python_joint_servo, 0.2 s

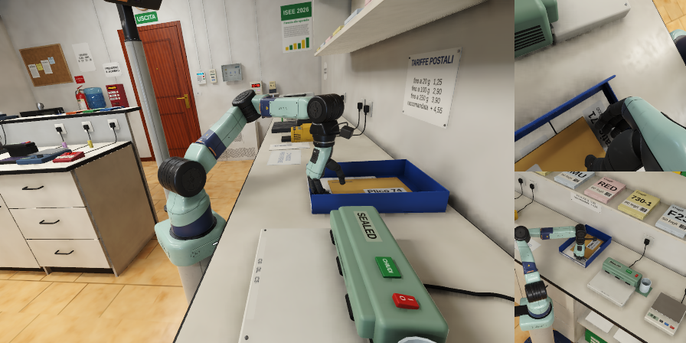R joints 79 -63 83 100 60 92 110, 361 337 44, 21 52 -83, -30 -77 -56, 39, tips 15 19 124, 21 73 125, 4 74 125, -12 75 121, -27 77 109. Camera 758 -218 372, -76 53 -36, 60 79 -10
arm.servo_j([1.386, -1.101, 1.456, 1.754, 1.043, 1.600, 1.915])
arm.gripper.move(0.039)
arm.move_thumb(0.015, 0.019, 0.124)
arm.move_index(0.021, 0.073, 0.125)
arm.move_middle(0.004, 0.074, 0.125)
arm.move_ring(-0.012, 0.075, 0.121)
arm.move_little(-0.027, 0.077, 0.109)

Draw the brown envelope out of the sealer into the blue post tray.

arm.servo_j([1.347, -1.047, 1.382, 1.772, 0.982, 1.644, 1.899])
arm.move_index(0.021, 0.074, 0.125)
arm.move_middle(0.005, 0.075, 0.125)
